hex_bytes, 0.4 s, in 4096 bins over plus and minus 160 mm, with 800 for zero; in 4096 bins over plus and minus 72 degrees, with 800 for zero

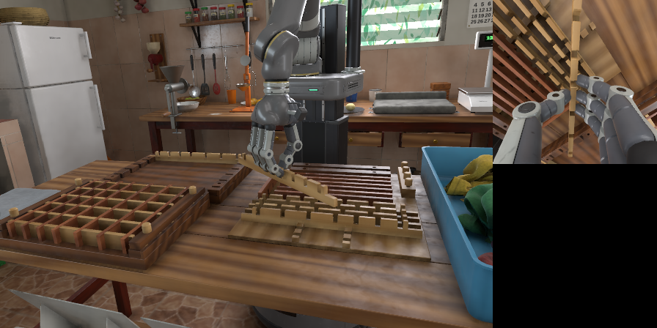R 57 275 838, -4 100 -4, -87 -5 -48, 4, tips 0 -18 175, 30 9 178, 0 10 178, -30 10 178. Base. Camera 418, -2 30 95, 100 6 0

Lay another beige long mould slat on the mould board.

2C48D07EC7C17C5B5EFFF800800800800800800800800800800800800800800800
